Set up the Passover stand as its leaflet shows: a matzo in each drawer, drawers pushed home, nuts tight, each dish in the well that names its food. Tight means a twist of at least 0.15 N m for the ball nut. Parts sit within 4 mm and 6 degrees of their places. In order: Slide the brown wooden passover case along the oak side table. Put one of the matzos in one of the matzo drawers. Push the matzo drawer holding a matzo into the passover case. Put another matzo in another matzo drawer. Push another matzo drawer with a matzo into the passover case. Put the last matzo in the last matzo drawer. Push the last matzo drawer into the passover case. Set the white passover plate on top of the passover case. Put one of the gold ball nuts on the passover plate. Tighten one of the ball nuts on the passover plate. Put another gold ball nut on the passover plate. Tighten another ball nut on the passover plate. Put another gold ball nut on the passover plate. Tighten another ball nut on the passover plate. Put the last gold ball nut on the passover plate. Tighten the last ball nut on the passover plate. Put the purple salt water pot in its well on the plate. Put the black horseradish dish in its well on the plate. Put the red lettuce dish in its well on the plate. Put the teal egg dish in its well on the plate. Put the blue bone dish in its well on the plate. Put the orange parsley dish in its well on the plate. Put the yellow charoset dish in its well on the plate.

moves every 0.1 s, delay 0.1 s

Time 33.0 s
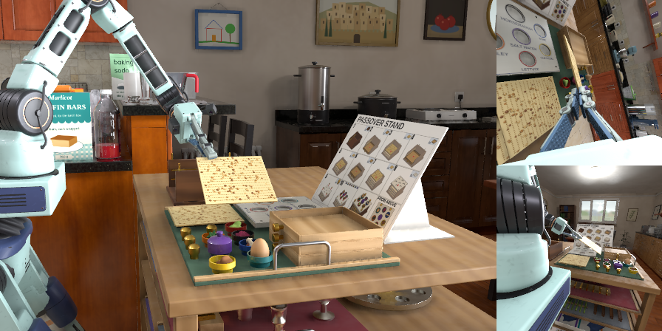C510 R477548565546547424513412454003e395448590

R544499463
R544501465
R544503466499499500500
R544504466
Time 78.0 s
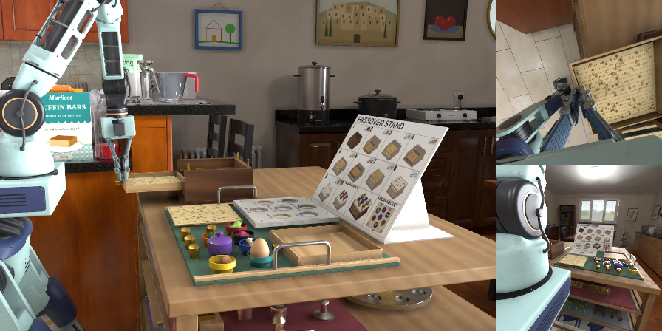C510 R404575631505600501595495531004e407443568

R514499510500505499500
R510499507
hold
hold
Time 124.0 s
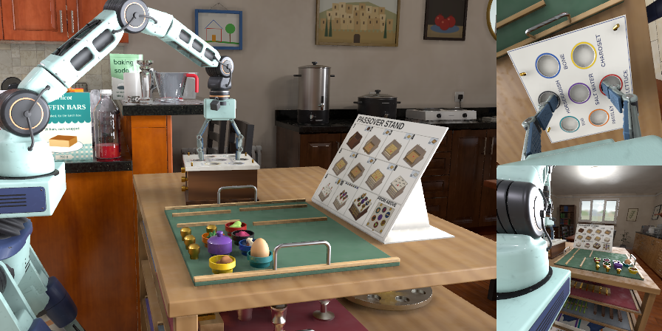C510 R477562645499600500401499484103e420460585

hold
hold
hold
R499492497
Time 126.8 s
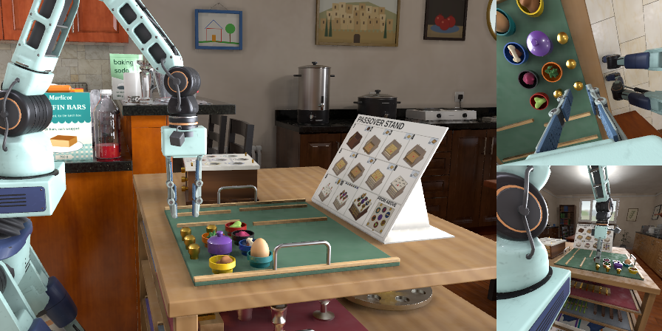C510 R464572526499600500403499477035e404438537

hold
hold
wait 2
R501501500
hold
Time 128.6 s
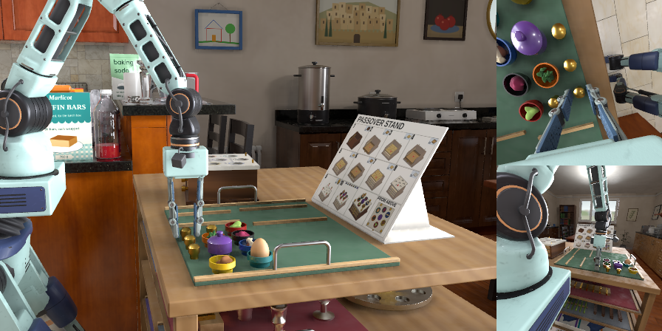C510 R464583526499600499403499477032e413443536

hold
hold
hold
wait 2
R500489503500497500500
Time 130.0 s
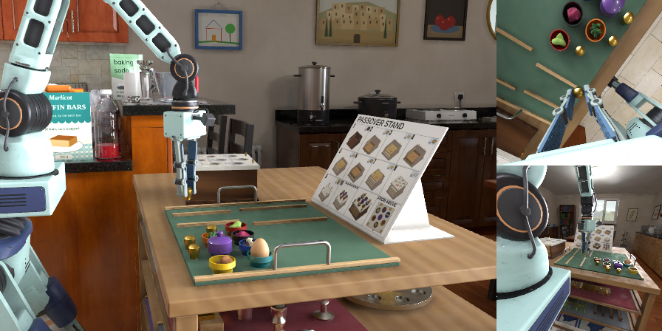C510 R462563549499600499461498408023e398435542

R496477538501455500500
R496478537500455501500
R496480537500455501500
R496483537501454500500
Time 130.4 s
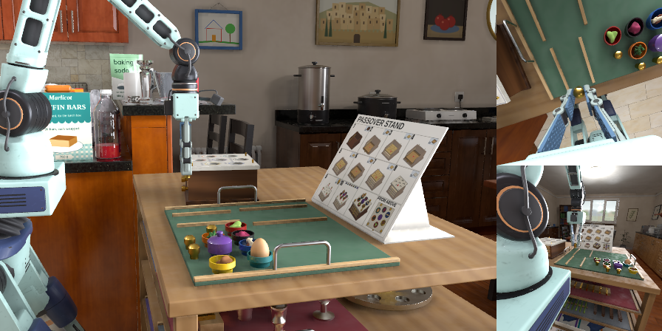C510 R460554566500600498528498404023e392433544

R495487536501455500500
R496490535500454500500
R496494533500455501500
R496496532500455501500e510503500
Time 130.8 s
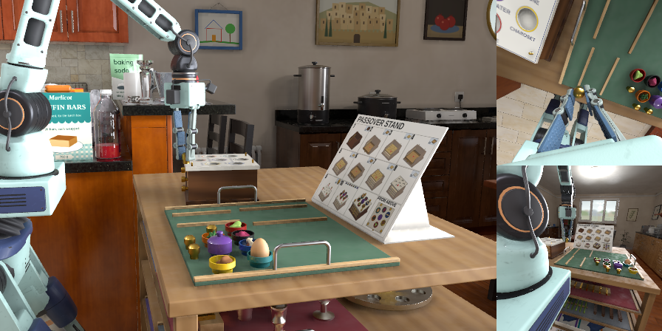C510 R458548582501600499583498444023e391433547

R496498532501455500500
R497499532501455500500
R497500533501455500500
R497500533500454500500
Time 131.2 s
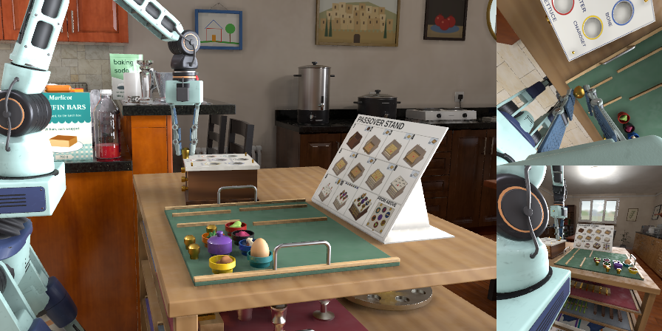C510 R456547596501600500600499509023e396435547

R497499533500454500500
R496499532501455500500
R495500534501455500500
R495501538501455500500
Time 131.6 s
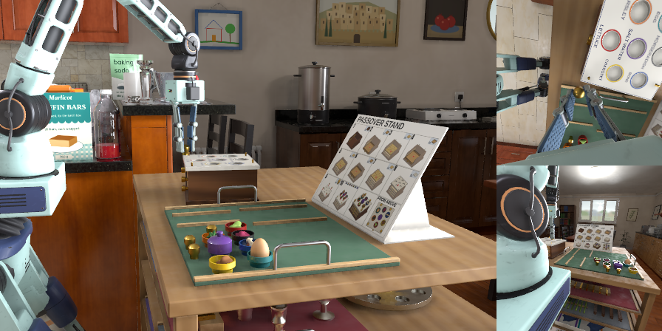C510 R454547612501600500565499576023e406439550

R495502543501455500500
R495503549501456500500e533521516
R495504553500458500500
R495505556501462499500
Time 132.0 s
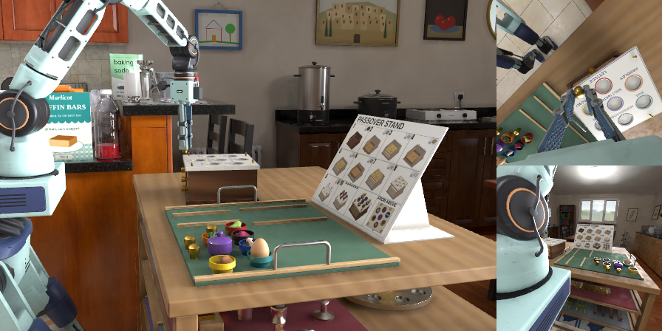C510 R452548630500600500511500599023e416445555

R494505557501466499500
R494505556501470500500
R495506553501474500500
R496505542501480499500
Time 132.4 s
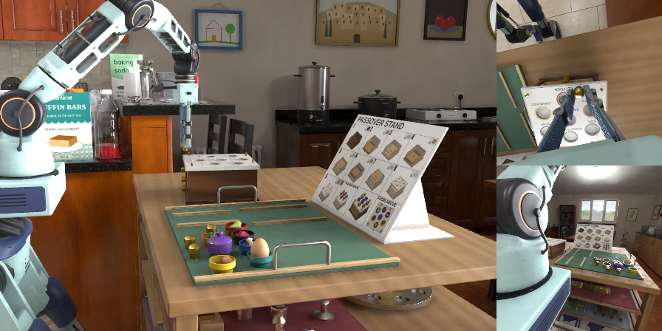C510 R449550654499600500462499593023e427458570

R497503529501486499500
R499500514501493500500
R500500504501498500500
hold
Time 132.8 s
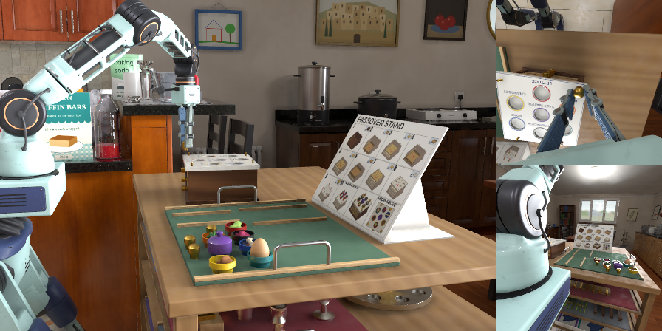C510 R448551665499600500446499584023e429465581

hold
R505502503
R510504505
R508507504
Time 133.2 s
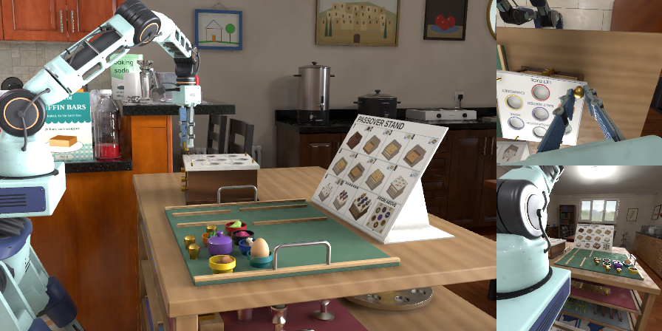C510 R450552666499600501446499584023e429466581

R503508501
R500505500
hold
hold
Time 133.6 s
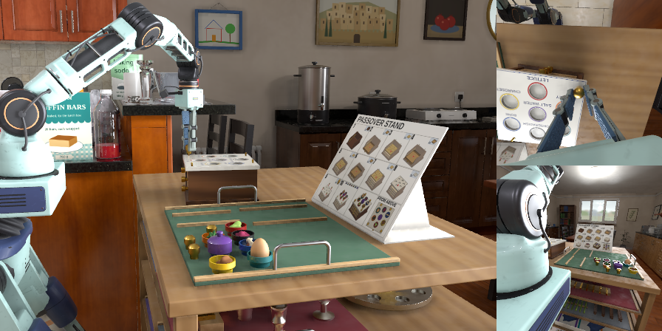C510 R451555666499600501446499584023e430468583

hold
R501502500
R501504500500503500500
R501503501500521500500
R501501501500541500500
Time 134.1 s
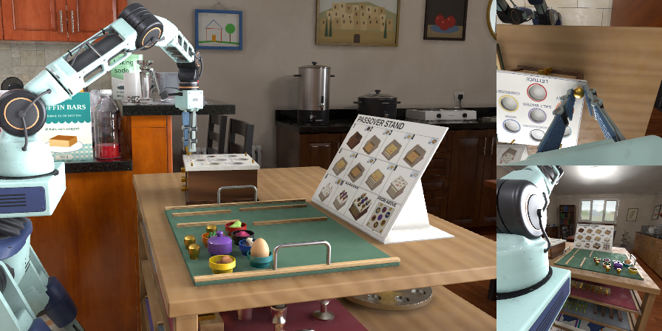C510 R451556666499600501451499587023e430468583

R501500501500551499500
R501499501500553499500
R501499502500553500500e491494505
R501499502500552500500
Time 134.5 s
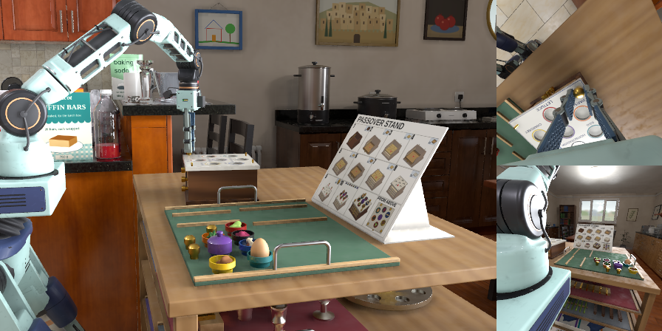C510 R451556666500600501533499595023e425464585

R501499503500553499500
R501499503500553499500
R501499503500553499500
R501499503500552500500
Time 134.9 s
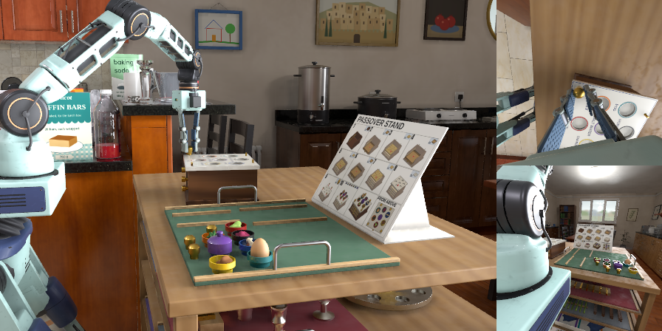C510 R451556666501600500590500544023e420462588

R501499503500553500500
R501499503501553499500
R501499503501553499500
R502499503500553499500
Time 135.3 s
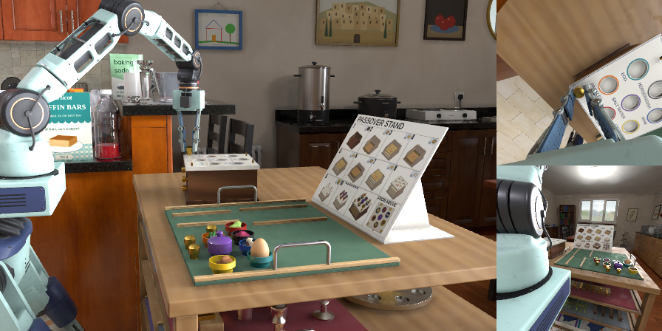C510 R451556666500600499597500477023e417460590

R502499502500553499500
R502498502501553499500
R502498502500553499500e492498504
R503498501500553499500
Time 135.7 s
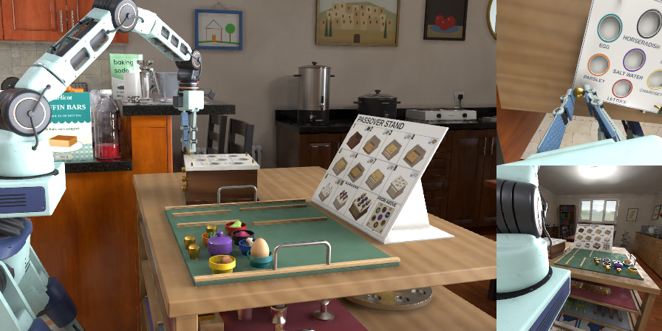C510 R450556666499600499552499415023e412459593

R503498501500552499500
R503498500500553498500
R503498500500553498500
R503498500500553499500
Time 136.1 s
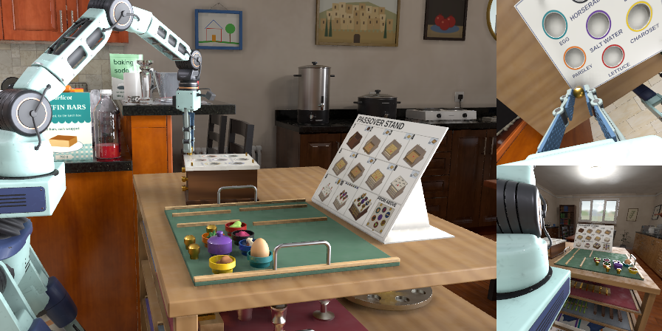C510 R450556667499600499477499403023e408458595

R503498499500553499500
R503498499499553499500
R503498498499553499500
R502498497499549499500
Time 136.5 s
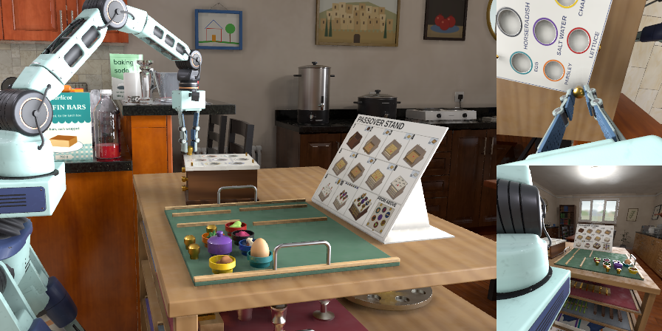C510 R450556667499600500410499456023e403458599

R502498497500532499500
R502498497499508500514
R501498497499480500509
R501498498500457499500
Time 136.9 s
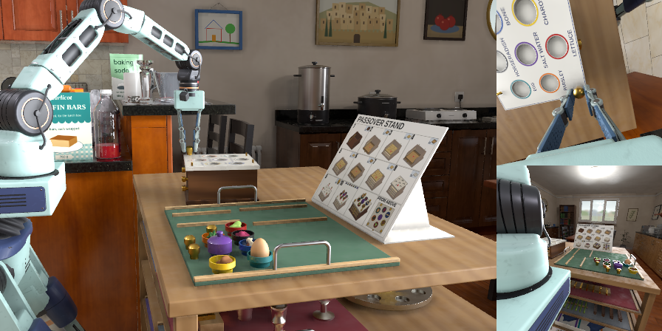C510 R451556667498600500403498477027e401458600

R499500500500447500500
R499500500500446500500
R500500500500445500500
R500499500500446500500
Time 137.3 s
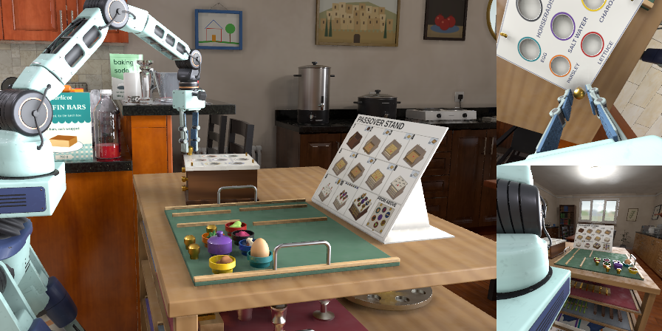C510 R451555666500600499447499415032e405458597

R500500500500446500500
R500501500500447500500
R500501500500445500500
R500500500500446500500
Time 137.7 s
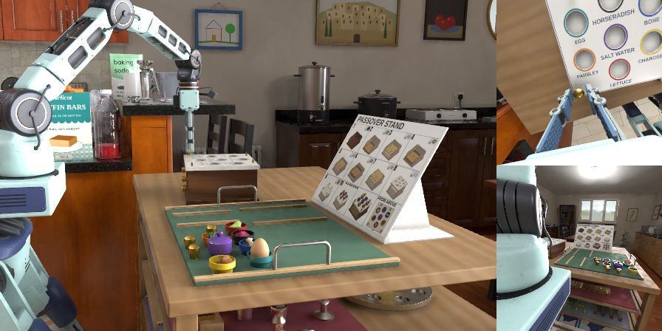C510 R451555666500600499536499407033e410458593

R501500500500446500500
R501500499499446500500e514505492
R500500500499446500500
R500500500500445501500
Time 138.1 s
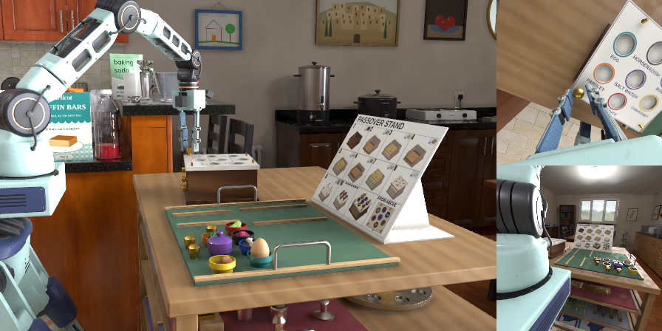C510 R451555666501600499592499462033e416460590

R500500500500445501500
R500500500500446500500
R499500501500446500500
R500500500500446500500
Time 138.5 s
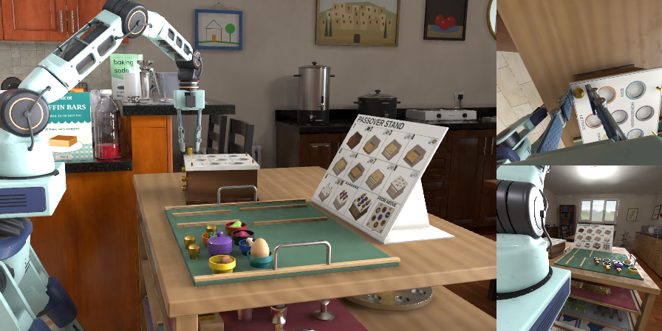C510 R451555666501600500591499542032e420462588

R500500500500446500500
R500501500500447500500
R500501500500446501500
R500500500500446501500
